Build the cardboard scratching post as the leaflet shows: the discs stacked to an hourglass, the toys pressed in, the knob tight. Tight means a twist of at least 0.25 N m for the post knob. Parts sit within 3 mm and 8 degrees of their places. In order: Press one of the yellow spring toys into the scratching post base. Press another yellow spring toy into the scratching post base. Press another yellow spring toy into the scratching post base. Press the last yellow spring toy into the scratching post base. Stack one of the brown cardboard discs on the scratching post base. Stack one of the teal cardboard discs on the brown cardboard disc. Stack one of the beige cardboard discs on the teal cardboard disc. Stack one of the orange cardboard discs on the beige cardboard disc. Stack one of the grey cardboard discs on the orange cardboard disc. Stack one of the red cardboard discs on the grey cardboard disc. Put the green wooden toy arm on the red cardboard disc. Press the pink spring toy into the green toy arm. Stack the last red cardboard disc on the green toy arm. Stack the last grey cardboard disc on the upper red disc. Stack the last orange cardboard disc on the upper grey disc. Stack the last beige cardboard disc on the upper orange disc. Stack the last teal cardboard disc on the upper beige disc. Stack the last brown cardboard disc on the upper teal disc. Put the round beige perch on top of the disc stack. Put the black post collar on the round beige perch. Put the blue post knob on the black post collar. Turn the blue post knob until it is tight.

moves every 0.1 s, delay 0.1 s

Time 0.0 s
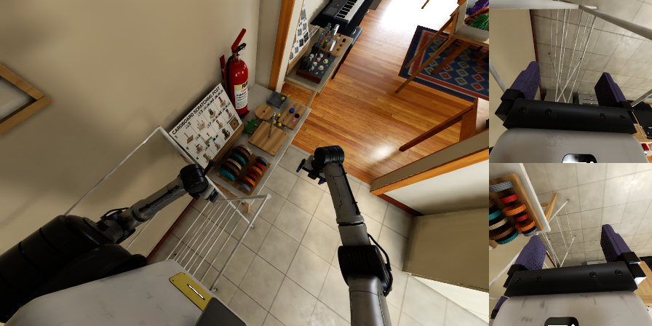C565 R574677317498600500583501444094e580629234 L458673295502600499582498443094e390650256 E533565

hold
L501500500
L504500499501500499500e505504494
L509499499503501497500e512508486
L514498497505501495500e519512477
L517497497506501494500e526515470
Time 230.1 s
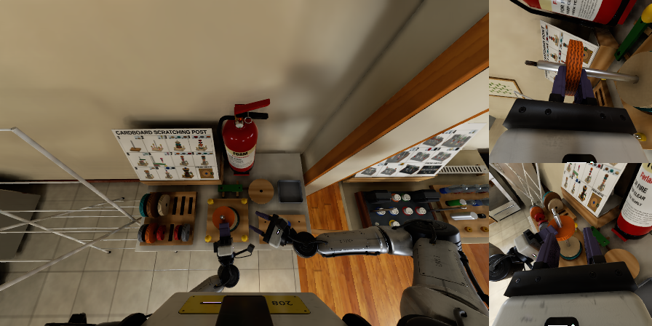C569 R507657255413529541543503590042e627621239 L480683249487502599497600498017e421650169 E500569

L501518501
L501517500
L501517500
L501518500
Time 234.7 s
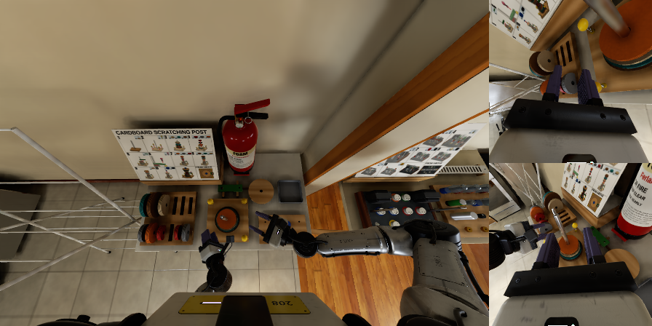C569 R507657255413529541543503590042e627621239 L460688240462559571557575468029e422641152 E500569

L484497501490490489500
L485497502490490488500
L485497502490490488500
L485498502490489488500
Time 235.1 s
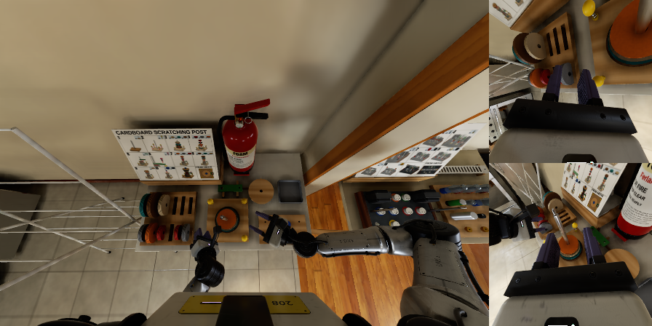C569 R507657255413529541543503590042e627621239 L453686241464575555574559467029e422640151 E500569

L485499502490489489500
L486499501489490489500
L486500501489490488500
L486500501490490488500
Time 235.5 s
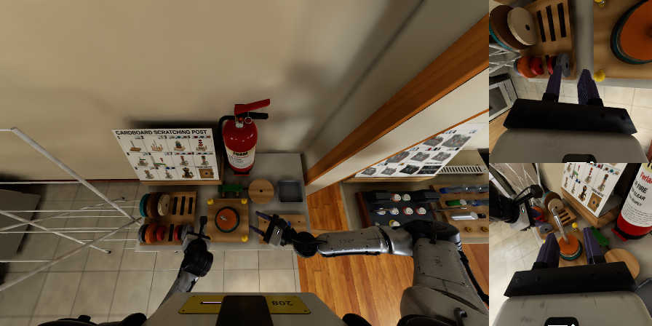C569 R507657255413529541543503590042e627621239 L447686242472588537587540472029e422642153 E500569

L486500501490490488500
L487502500490490489500
L487503500490489489500
L487503499489489488500
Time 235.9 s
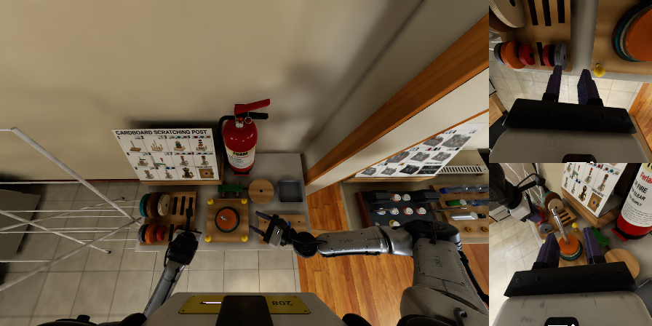C569 R507657255413529541543503590042e627621239 L441686242483597520596520482029e421644157 E500569

L487504499489490488500
L487507499490491489500
L486511498491491490500
L482521497495494494500
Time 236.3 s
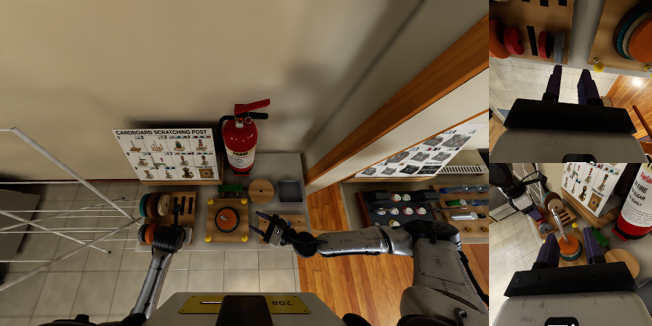C569 R507657255413529541543503590042e627621239 L435689242499600504600501495029e421646160 E500569

L479532496498498498500
L484540496
L491540499
L498526501
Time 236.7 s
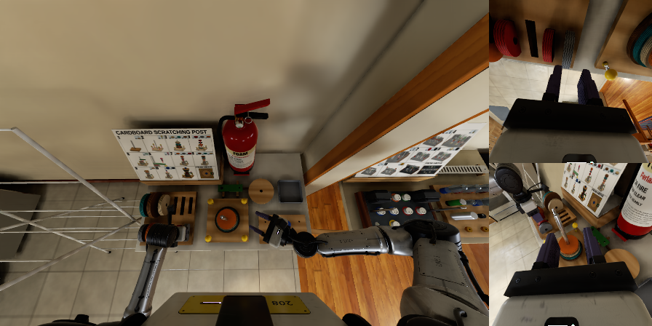C569 R507657255413529541543503590042e627621239 L427705241503600500600497498029e419645161 E500569

hold
hold
hold
L500500500
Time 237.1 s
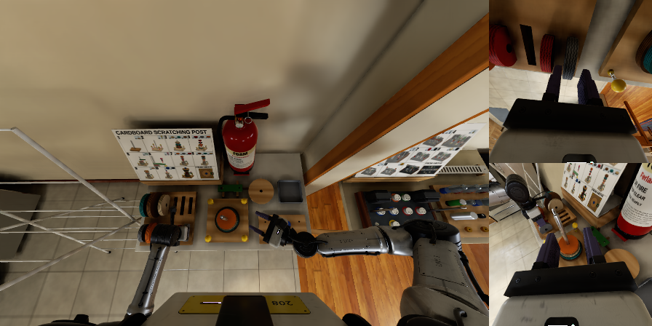C569 R507657255413529541543503590042e627621239 L427708241503600501600497498029e419646161 E500569

hold
L499501500
L498504500
L498508500
L499512501
L500515501500499500500
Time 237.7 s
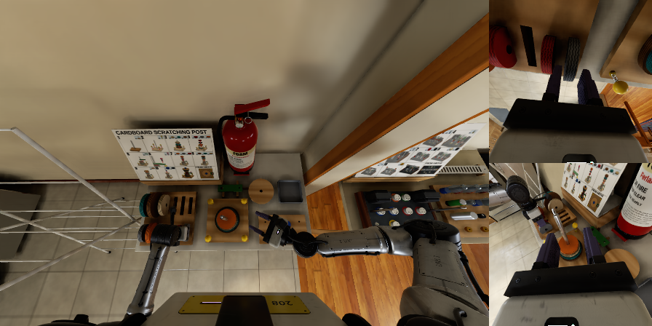C569 R507657255413529541543503590042e627621239 L426710241503600500600497498029e419646162 E500569

L500516501
L501514500
L500508500
hold
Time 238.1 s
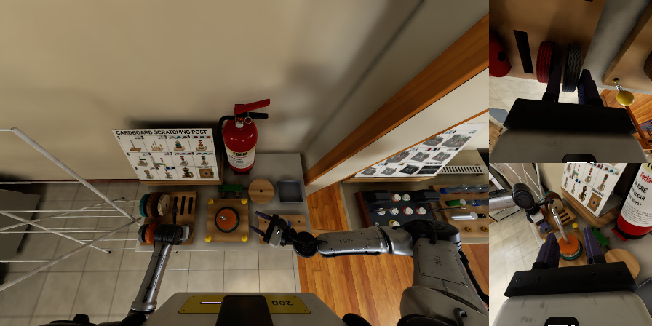C569 R507657255413529541543503590042e627621239 L427716241503600500600497499029e421647163 E500569

L500500500
hold
L500500500500500500495
L500500500
L500500500500500500495
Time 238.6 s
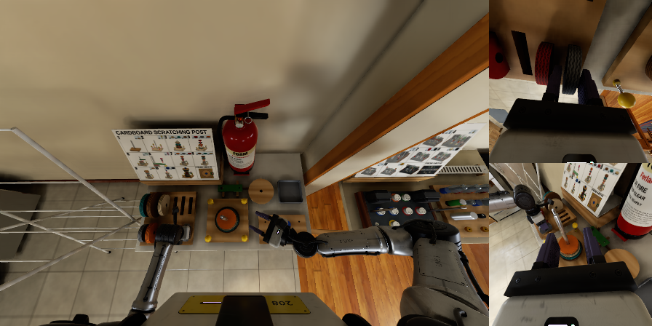C569 R507657255413529541543503590042e627621239 L426716241502600501600498499029e421647163 E500569

hold
L500500500500500500495
hold
L500500500500500500495
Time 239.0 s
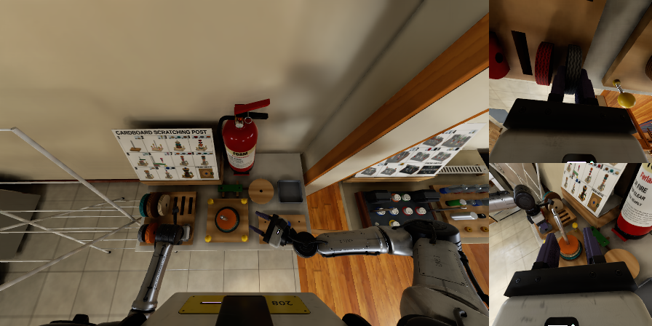C569 R507657255413529541543503590042e627621239 L427716241502600501600498499019e421647163 E500569

hold
L500500500500500500495
hold
L500500500500500500495
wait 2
L500494500
L500486500
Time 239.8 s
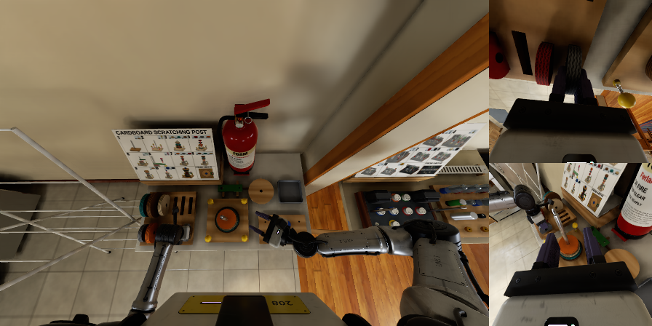C569 R507657255413529541543503590042e627621239 L427715241502600501600498499017e420647163 E500569

L500478500
L500473500
L500470500
L500471500500501501500
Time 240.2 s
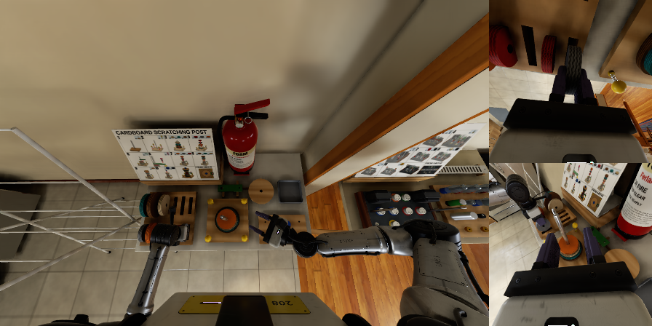C569 R507657255413529541543503590042e627621239 L427705241502600501600498499017e419645161 E500569

L502473502504505505500
L505475504508508509500
L508477507510510511500
L509478510510511512500
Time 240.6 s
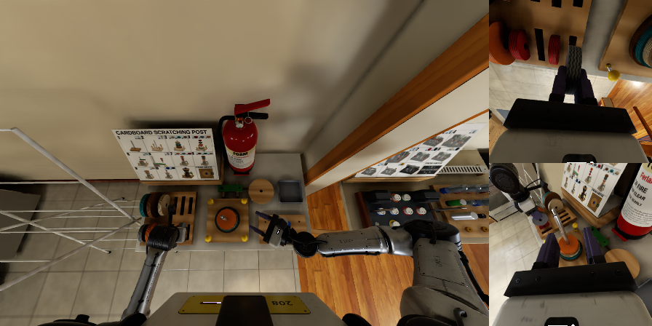C569 R507657255413529541543503590042e627621239 L429693243492599511599510489017e417643158 E500569

L509480511510511512500
L510481511511510512500
L511482511511510512500
L512482512510511512500
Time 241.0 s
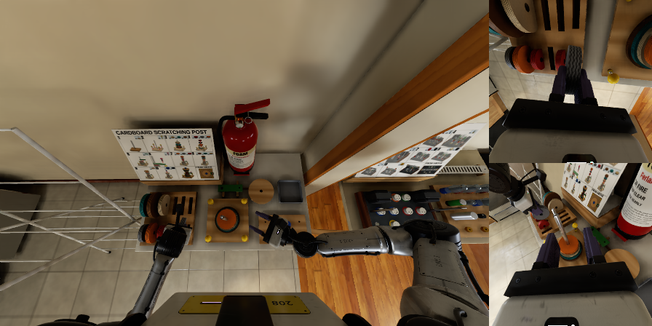C569 R507657255413529541543503590042e627621239 L434684248476592530591532476017e417643158 E500569

L511483512510511512500
L511483511511510511500
L512484510511510511500
L512484510510511512500
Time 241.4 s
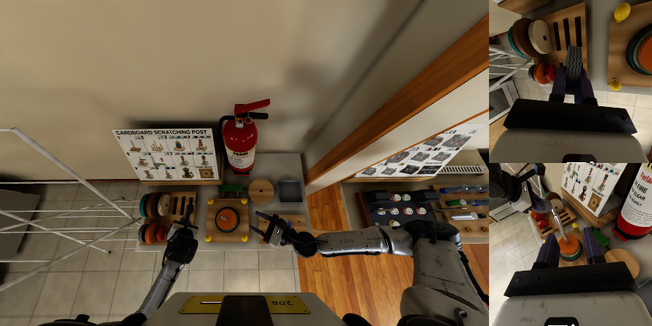C569 R507657255413529541543503590042e627621239 L439678252467583546581549469017e417643158 E500569

L512485510510511512500
L512485508510510512500
L513486506511510511500
L513485506511511511500
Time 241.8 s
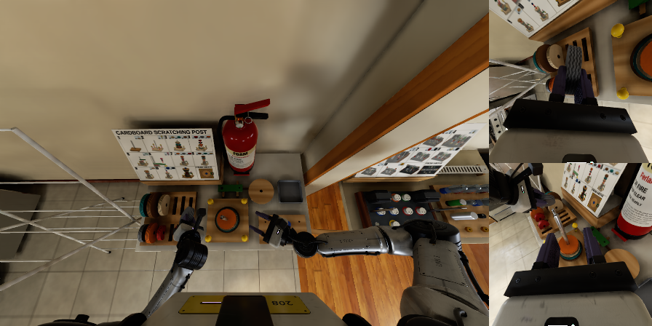C569 R507657255413529541543503590042e627621239 L444671255462568563566567467017e417643158 E500569

L512486505510511512500
L512486504510510512500
L513487503511510512500
L513486503511511512500e489499504
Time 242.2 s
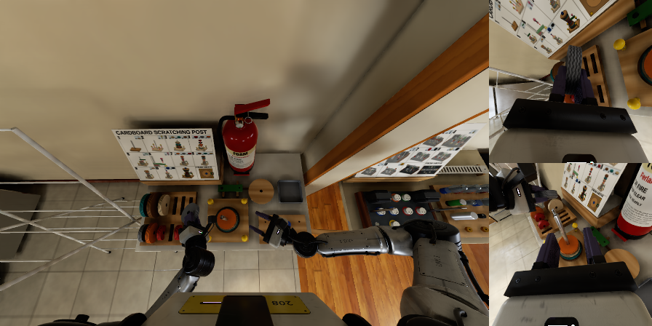C569 R507657255413529541543503590042e627621239 L450665256463550578547583469017e415643158 E500569

L512487502510511511500
L512487501510511511500
L513489499510510512500
L514490497510510512500
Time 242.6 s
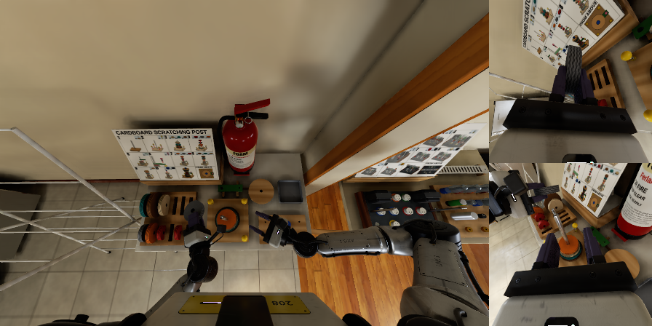C569 R507657255413529541543503590042e627621239 L455660256469532590527593476017e411642160 E500569

L514490497511511512500
L513489497511511511500
L514490496510511511500
L517491495510510511500
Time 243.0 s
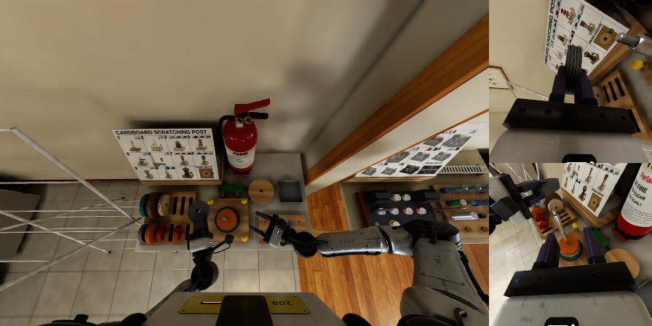C569 R507657255413529541543503590042e627621239 L461656255480513597508599488017e406641162 E500569

L523491492508508509500
L530493490505505506500
L537500490503503503500
L538507493501501501500
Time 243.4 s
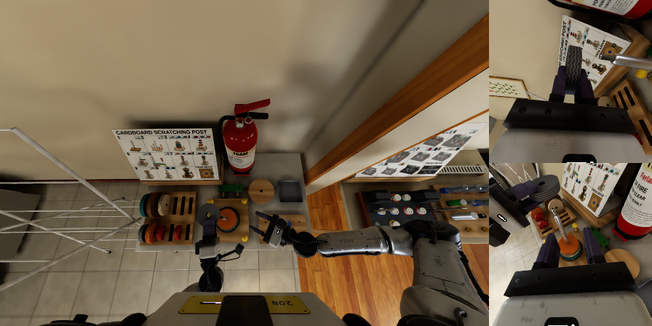C569 R507657255413529541543503590042e627621239 L474654251488503599497600497017e412643162 E500569

L524510497
L508509500
L499506500
hold
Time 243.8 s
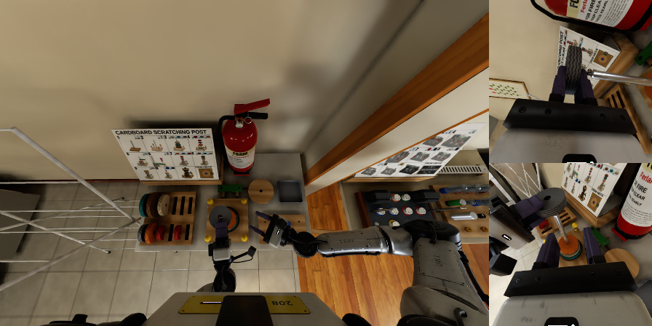C569 R506657255413529541543503590042e627621239 L479657250488503599497600497017e417646162 E500569

hold
hold
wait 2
L500502501
L500504501
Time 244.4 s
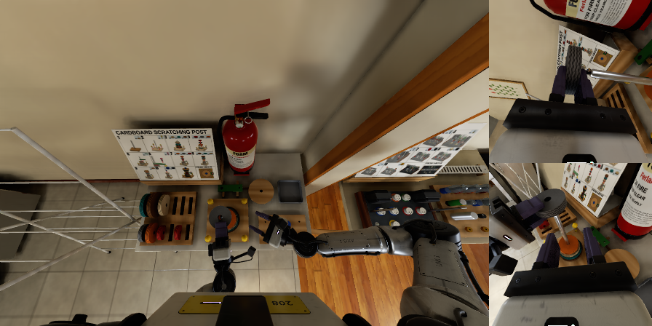C569 R507657255413529541543503590042e627621239 L480658250488503599497600497017e417646162 E500569

L500504502
L500504502
L500505501
L500506500
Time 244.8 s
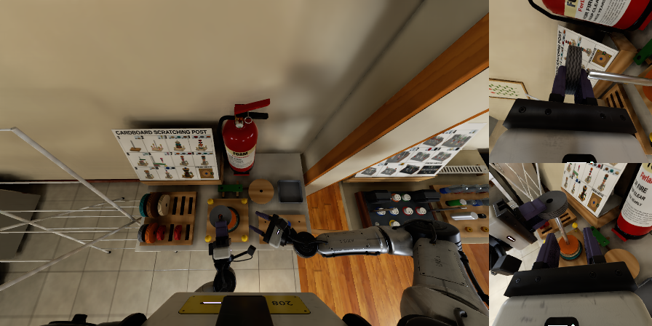C569 R507657255413529541543503590042e627621239 L480659251488503599497600497017e417646163 E500569

L500506500
L500506500
L500506500
L500506500
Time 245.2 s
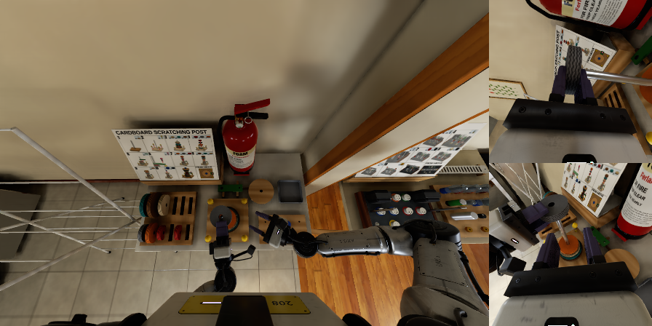C569 R507657255413529541543503590042e627621239 L480662251488503599497600497017e417646164 E500569

L500505500
L500505500
L500506500
L500506500
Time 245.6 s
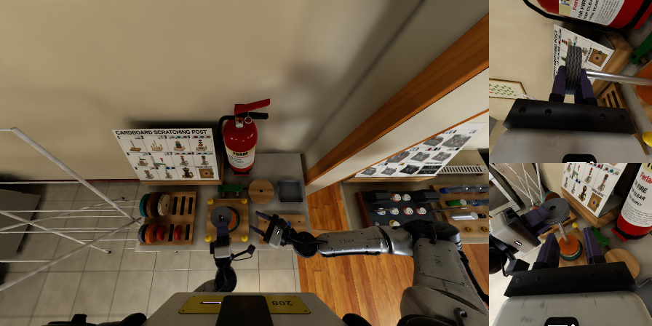C569 R507657255413529541543503590042e627621239 L480664251488503599497600497017e417647164 E500569

L500505500
L500505500
L500506500
L500506500
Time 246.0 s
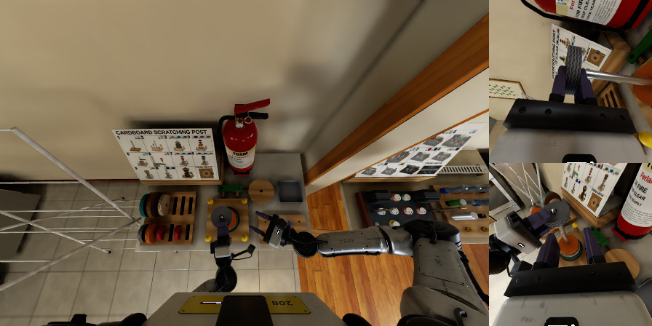C569 R507657255413529541543503590042e627621239 L480667251488503599497600497017e418647165 E500569

L500505500
L500505500
hold
hold
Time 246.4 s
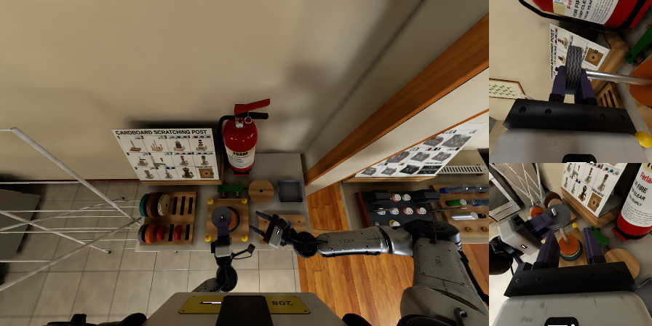C569 R507657255413529541543503590042e627621239 L480669251488503599497600497017e418647166 E500569

hold
L500504500
L500511500
L500516500
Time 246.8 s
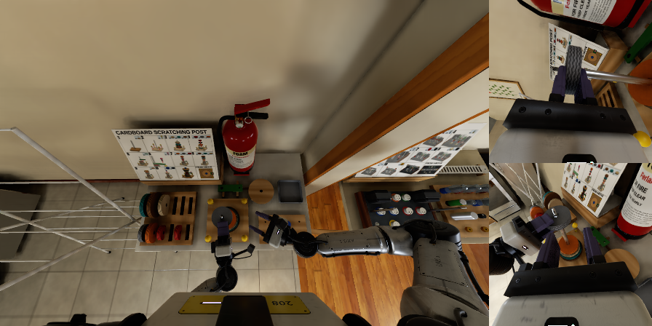C569 R507657255413529541543503590042e627621239 L480671251488503599497600497017e418648166 E500569

L500517500
L500517500
L501517500
L501517500
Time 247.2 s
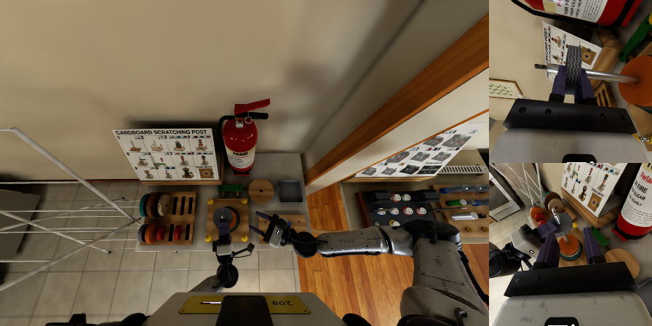C569 R507657255413529541543503590042e627621239 L480679251488503599497600497017e419649168 E500569

L500517500
L500517500
L500517500
L500517500
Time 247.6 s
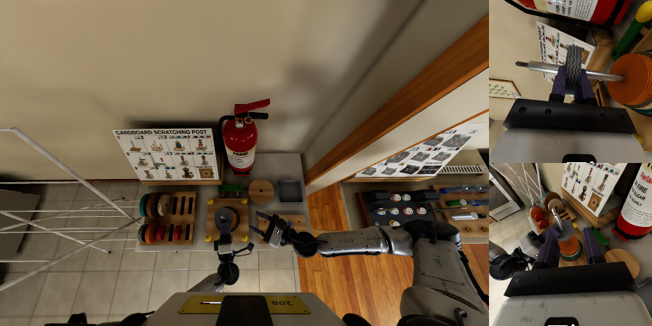C569 R507657255413529541543503590042e627621239 L480686251488502599497600497017e421651171 E500569

L500517500
L500517500
L500517500
L500517500
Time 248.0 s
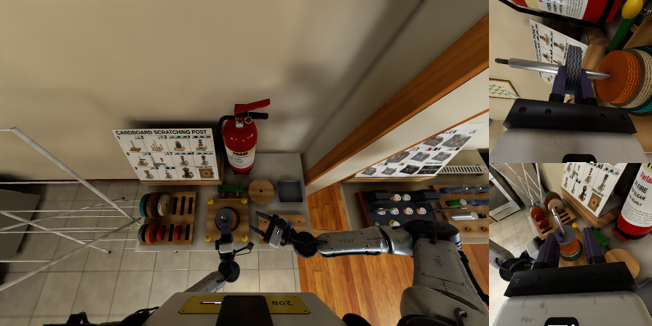C569 R507657255413529541543503590042e627621239 L480693250488503599497600497017e423652173 E500569

L500517500
L500517500
L501517500
L501513500
